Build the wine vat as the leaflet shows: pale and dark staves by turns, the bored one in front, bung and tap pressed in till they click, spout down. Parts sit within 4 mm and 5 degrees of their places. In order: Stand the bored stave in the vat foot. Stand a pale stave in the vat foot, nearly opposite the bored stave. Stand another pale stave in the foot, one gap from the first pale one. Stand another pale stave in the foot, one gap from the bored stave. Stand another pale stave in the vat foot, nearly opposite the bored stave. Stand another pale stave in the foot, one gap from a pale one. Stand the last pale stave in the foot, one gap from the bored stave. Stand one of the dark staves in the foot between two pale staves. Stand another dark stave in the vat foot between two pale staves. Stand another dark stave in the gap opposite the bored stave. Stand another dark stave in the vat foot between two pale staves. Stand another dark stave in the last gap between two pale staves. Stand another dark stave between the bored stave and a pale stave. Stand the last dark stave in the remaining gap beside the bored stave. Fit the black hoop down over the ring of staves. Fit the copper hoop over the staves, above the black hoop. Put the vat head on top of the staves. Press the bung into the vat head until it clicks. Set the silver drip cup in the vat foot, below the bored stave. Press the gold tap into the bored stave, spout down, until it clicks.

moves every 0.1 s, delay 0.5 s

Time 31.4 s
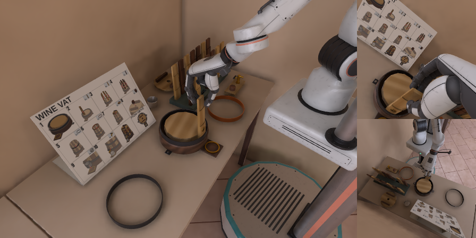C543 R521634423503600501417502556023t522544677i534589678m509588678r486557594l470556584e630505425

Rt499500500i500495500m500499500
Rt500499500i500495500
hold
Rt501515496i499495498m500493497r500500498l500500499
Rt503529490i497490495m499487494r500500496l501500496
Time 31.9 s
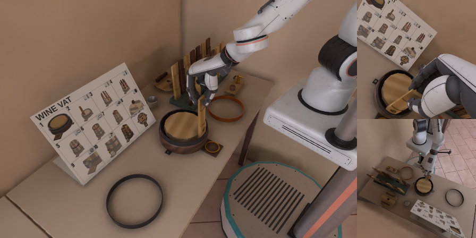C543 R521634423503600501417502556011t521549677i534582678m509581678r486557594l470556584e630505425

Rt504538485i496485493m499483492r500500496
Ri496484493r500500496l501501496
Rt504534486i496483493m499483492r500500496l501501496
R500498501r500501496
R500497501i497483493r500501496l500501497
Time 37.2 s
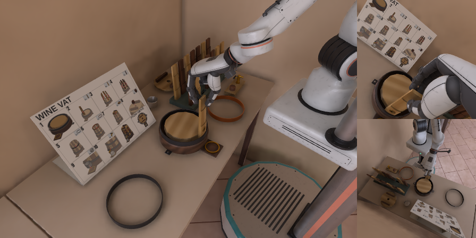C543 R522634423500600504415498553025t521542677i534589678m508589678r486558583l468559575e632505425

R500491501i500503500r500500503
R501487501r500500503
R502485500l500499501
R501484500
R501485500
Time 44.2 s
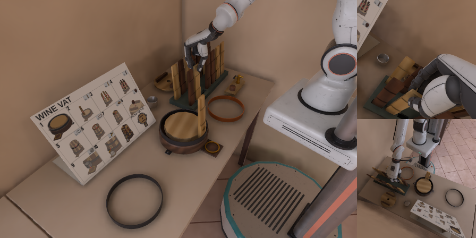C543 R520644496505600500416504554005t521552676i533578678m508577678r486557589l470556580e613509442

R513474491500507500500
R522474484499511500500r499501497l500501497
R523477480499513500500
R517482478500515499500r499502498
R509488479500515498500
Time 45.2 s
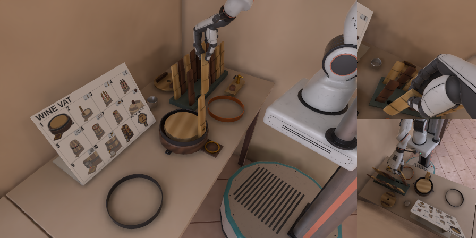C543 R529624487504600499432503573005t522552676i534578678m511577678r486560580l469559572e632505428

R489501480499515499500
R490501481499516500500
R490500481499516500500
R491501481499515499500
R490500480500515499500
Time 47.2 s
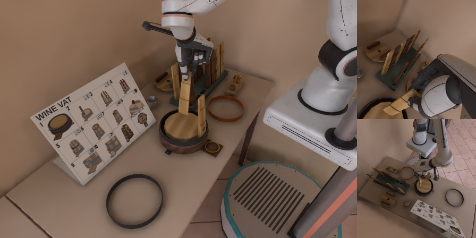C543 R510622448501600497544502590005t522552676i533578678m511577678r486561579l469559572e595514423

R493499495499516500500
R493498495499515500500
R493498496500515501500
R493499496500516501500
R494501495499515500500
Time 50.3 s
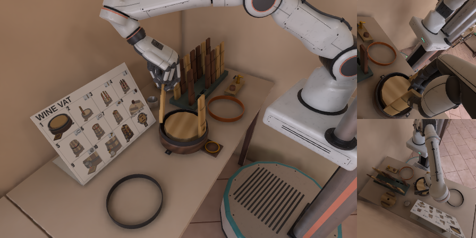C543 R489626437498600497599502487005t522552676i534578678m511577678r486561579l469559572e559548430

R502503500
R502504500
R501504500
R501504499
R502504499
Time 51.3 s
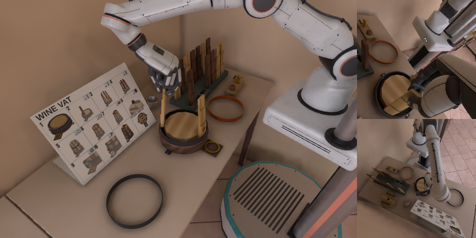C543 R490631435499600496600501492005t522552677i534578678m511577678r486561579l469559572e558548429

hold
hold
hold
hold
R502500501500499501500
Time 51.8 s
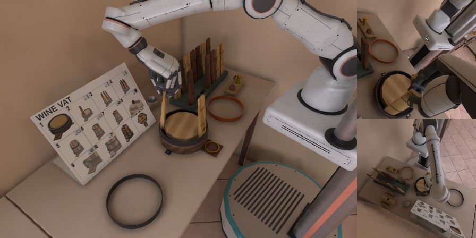C543 R490633435498600496600501492005t522552676i534578678m511577678r486561579l469559572e558549429

R502501501
R502501500
R502501500
R502502500
R502499500
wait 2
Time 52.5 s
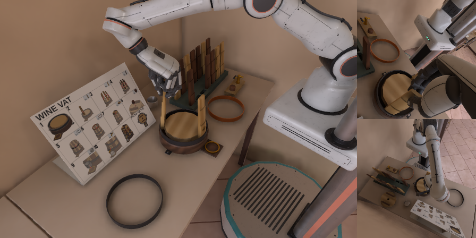C543 R490634436498600496600502493005t522552677i534578678m511577678r486561579l469559572e559548429

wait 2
Rt505535485m496480489
Rt503522492i498491496m497488494
Rt501504499i500498499m501498499
Rt500499500i500501500m504501500
Rt499499500i500501500m502502500
Rt499499500i499502500m501502500
Rt499498500i500502500m501502500
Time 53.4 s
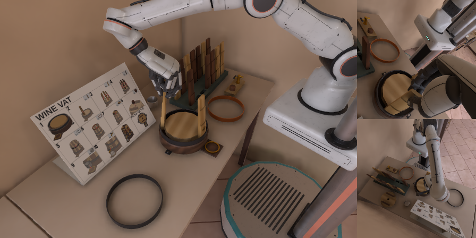C543 R490634436498600496600502493005t522552676i534578678m509577678r486561579l469559572e559548429

Rt499493500i500508500m501510500r500498503l501498503
Rt499490500i500511500m500512500r500499505l500498505
Rt500494500i499509500m499510500r500496507l501496506
Rt500498500r500498508l501498507
Rm499501500r500500505l500500505
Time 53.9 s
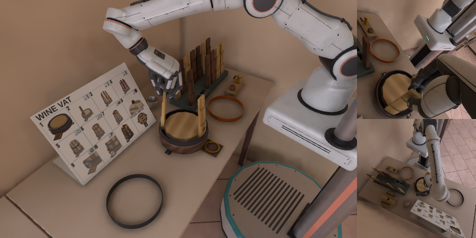C543 R490634436498600496600502493010t522549677i534581678m510580679r486561579l469559572e559548429

Rt500501500r500500506l500501504
R502498500t500497500i500503500m499503500r500500503l500500503
R502495500m500503499r500500503
R502491500r500500502
R502487500i500501500l501500501
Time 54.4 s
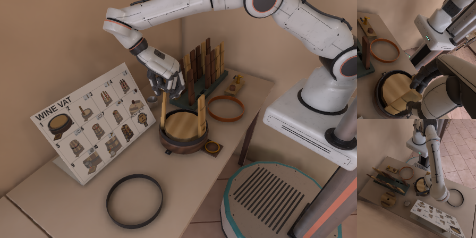C543 R490634436498600496600502493030t521541677i534592678m510592679r486557589l470555580e559548429

R502484500
R502482500
R502483500
R502486500
R502489500
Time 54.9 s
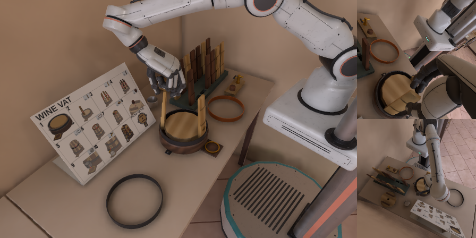C543 R491632436498600496600502493036t521538677i534595678m509595678r486557594l469555584e559547429

R502491500
R501494500
R501497500
R502499500
hold
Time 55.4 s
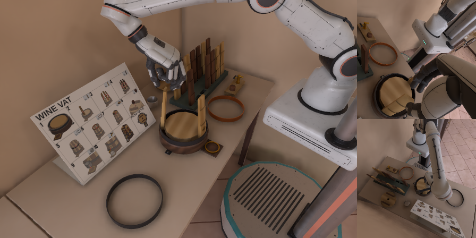C543 R491623436497600496600502493036t521538677i534595678m509595678r486557594l470555585e560545429

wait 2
R501499502500497500500
R502498504500495500500
R502498506500493500500
R503497508501490500500i500501500
R503497510501487500500
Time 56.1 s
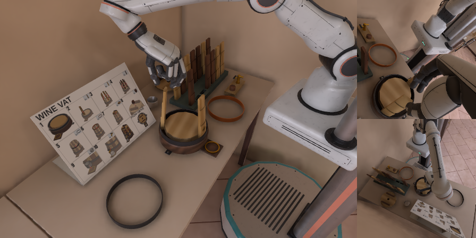C543 R491622436498600496600502493036t521538677i534595678m509595678r486557594l470555585e561545429

R503497512500485501500
R503498513500484500500
R504497513501485500500t500499500m500501500
R503497512501485500500
R504497512501484500500
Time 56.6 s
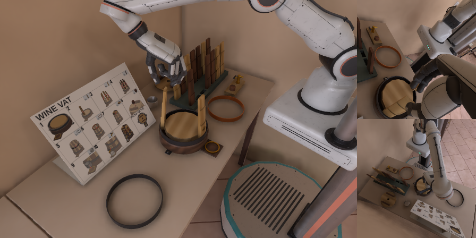C543 R491621438498600496600502505036t521538677i534595678m509595678r486557594l470555585e561544429

R503497512501484500500
R503497512501484501500t500499500i500501500
R503497513501485501500
R504497513500485500500
R503498513501485500500
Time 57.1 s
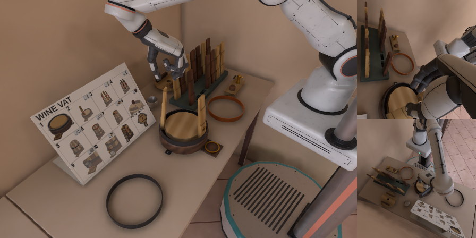C543 R491620446499600496594502533037t521537677i534596678m509596678r486557594l470555585e564539428

R502498512501484500500m500501500
R503498511501484500500
R503497512501485501500
R503497513500485501500
R502498513500485500500
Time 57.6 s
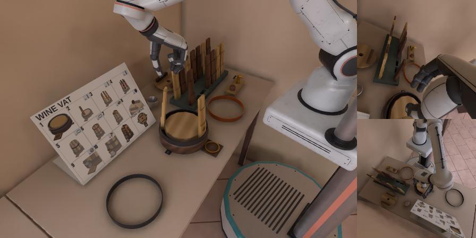C543 R492619453500600495580503560039t521536677i534597678m509596678r486557594l470555585e570533428

R503499513501484500500
R503499513501484501500
R504499513500485501500
R504499513500485500500
R503499513501484500500
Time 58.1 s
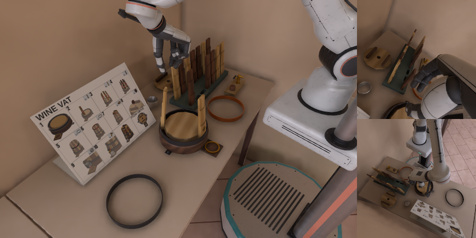C543 R492619460501600496559503581039t521536677i534597678m509597678r486557594l470555585e577526428

R502499513501485501500
R502499513500485501500
R502499514500484501500
R503500514500484501500
R503499513500485501500
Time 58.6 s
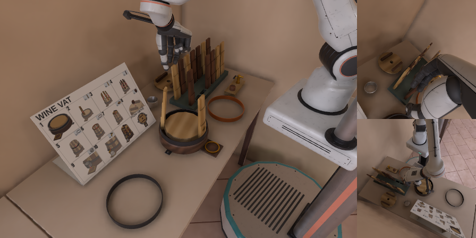C543 R492619467502600496532503595039t521536677i534597678m509597678r486557594l470555585e584520429

R503499513500485501500
R503499512500485500500
R503500512500485500500
R503500512501485501500
R503501512500484501500
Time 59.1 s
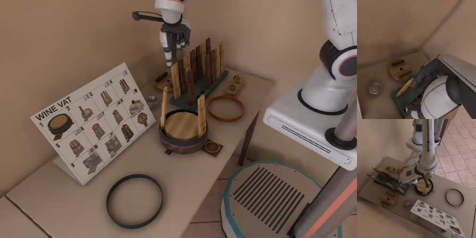C543 R492620474503600496502504600039t521536677i534597678m509597678r486557594l470555585e592516431

R503501512500484501500
R503500513500485501500
R503500513500485501500
R503500513500485501500
R503501514500484501500
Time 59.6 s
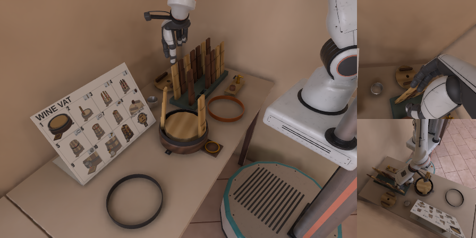C543 R493620480504600497473504596039t521536677i534597678m509597678r486557594l470555585e599513433

R503502514499484501500
R503504514499485500500
R503506514500485501500
R503509513500485501500m500499500
R504516512500486501500
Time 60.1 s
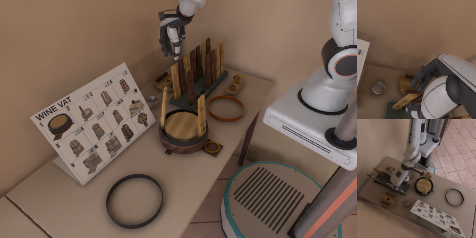C543 R493621486505600498445504584039t521536677i534597678m509597678r486557594l470555585e603511436

R503523510500488501500t500501500i500499500
R503528506499492501500
R503530501t500502500
R503526500t500501500i500499500m500499500
R502520500
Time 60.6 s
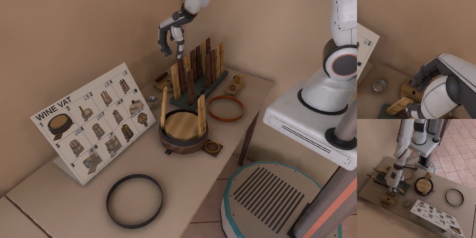C543 R494625493506600499423505563039t521536677i534597678m509597678r486557594l470555585e604511440

R502514500
R502509500
R502504500
hold
hold
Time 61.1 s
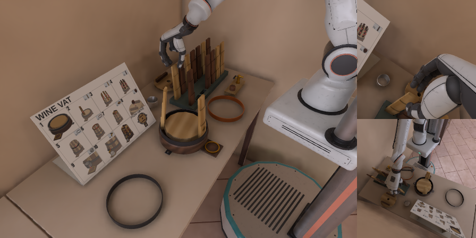C543 R494639496506600499415505553037t521538677i534596678m509596678r486557594l470555585e599514445

hold
Rt500505500i500494500m500495500
hold
Rt500505500i500494500m500495500
Rt500505500i500494500m500495500
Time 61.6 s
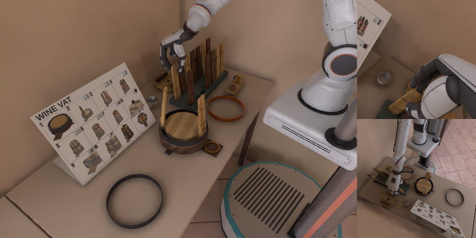C543 R495644496505600499416505553036t521538677i534595678m509595678r486557594l470555585e597516446

Rt500505500i500494500m500495500
Rt500505500i500494500m500495500
Rt500505500i500494500m500495500
Rt500505500i500494500m500495500
Rt500505500i500493500m500495500
Rt500500499i500498499m500495500
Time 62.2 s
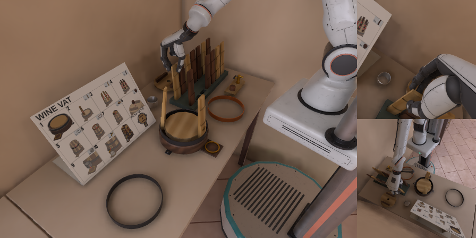C543 R495644496505600499416505554023t521544677i534588678m509589678r486557594l470555585e597516446

Rt500503499i499497499m500499500
Rt501516495i498492497m499495497r500500498l500500498
Rt503530490i497486495m499490494r500500496l500500496
Rt504538484i496481492m499484491r500500496l501500496
Rm499484492r500500496l501501496
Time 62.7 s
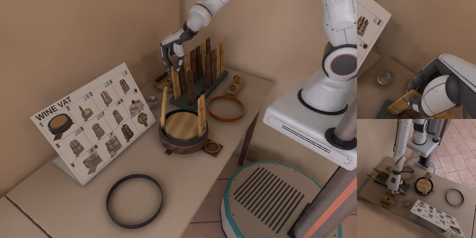C543 R495644496505600499416505554009t522550677i534579679m509581678r486557594l470555585e597516446

R502496500t504536485r500500496l501501496
R502492500r500500496
R501486500r500501496l500501497
R501482501r500501496l500501497
R500477498501501500500
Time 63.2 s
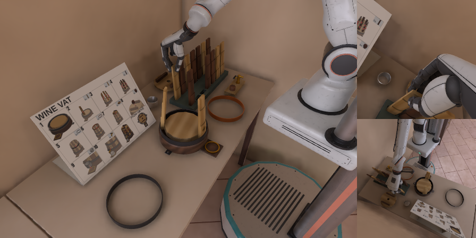C543 R495644496505600499416505554005t521552677i534578678m509580677r486557591l470555581e597516446

R498473493501502500500t505536485r499501496l500501497
R496473483500505500500
R494477474500509500500
R494481467501512500500r500502498l500501499
R496482465501514500500
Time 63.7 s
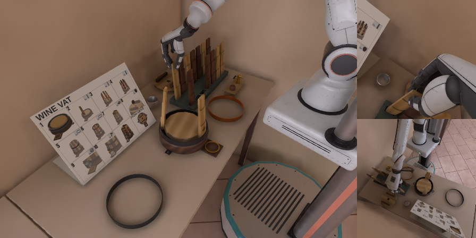C543 R495639496505600499416504554005t521552677i534577678m510580677r486558584l470557576e599514445

R499485468501515500500
R503489472501515500500
R506494476501515500500
R508497478500515499500
R510498478500516499500
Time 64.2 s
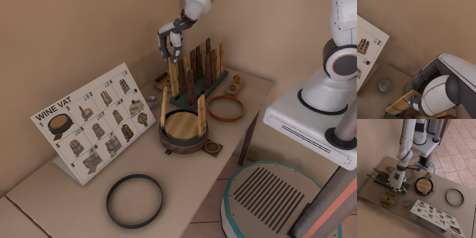C543 R492627486504600500423503564005t521553677i534577678m510580678r486559581l469559573e604511438

R511497479500516499500
R512498479500516499500
R511499478500516499500
R511500477500516499500
R510500477500515499500
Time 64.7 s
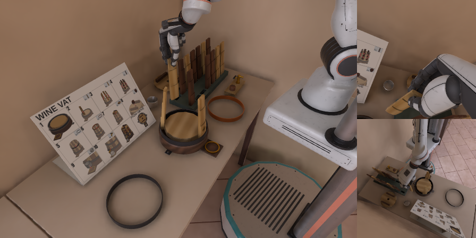C543 R493622472503600501445501583005t521553676i534577678m510580678r486560580l469559572e606509431

R510500478499515499500
R511500479499516499500
R511501480500516499500
R510501480500516499500
R509501481499516499500
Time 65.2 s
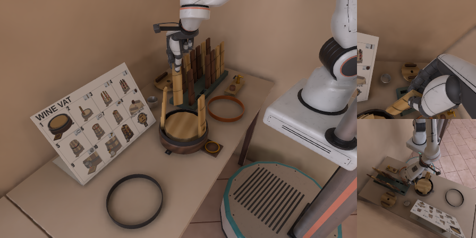C543 R499621460503600501472500596005t521553676i534577678m510580677r486560580l469559572e605510427

R507500481499516499500
R505500481499516499500
R503501480499516499500
R501501481499516499500
R499500481499515499500
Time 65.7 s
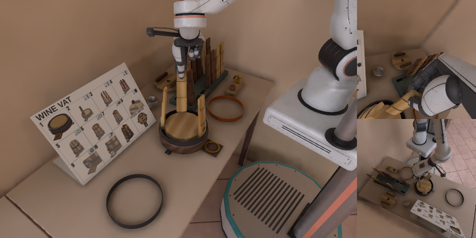C543 R504621450502600500502500600005t521553676i534577678m510580677r486560580l469559572e601511423

R496500482499515499500
R493501483499516499500
R492502483499516499500
R491502482499515500500t506535485m498483491r499501499
R490502483500514500500
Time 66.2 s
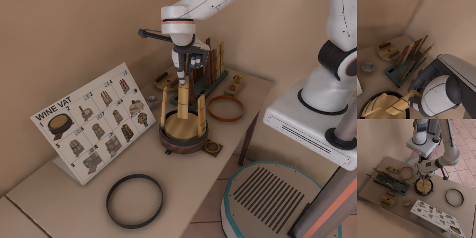C543 R506621439502600499532500595005t521553676i534577678m510580677r486560580l469559572e594515420

R490502486499513500500
R490504487499510500500
R489506489499506501500
R490507491499503501500
R492505494
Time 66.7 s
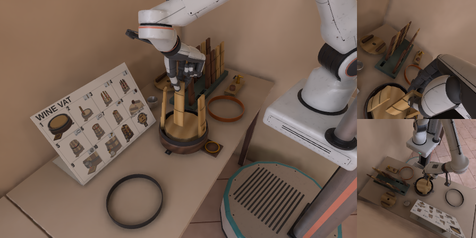C543 R502621430502600498558500581005t521553676i534577678m510580677r486560580l469559572e583522416

R495502497
R498500499
hold
hold
hold
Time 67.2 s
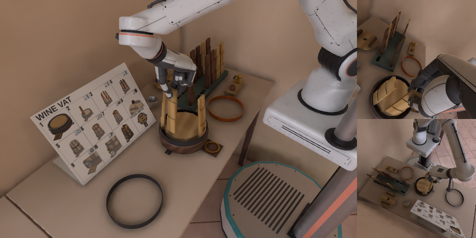C543 R496624423502600498571500571005t522553676i534578678m510580677r485561579l469559572e573531414

R501501500500501501500
R501502501500503501500
R500503501500503501500
R500502501499503501500
R501503500500502501500
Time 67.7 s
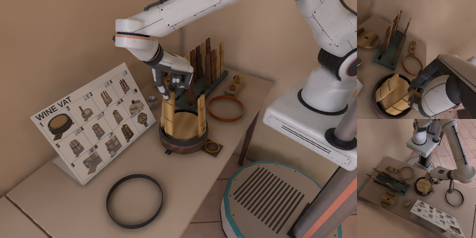C543 R495625422502600497571501571005t522553676i534578678m510580677r485561579l469559572e572532414

R501503500500502501500
R502504500
R502504501
R502504501
R501504500
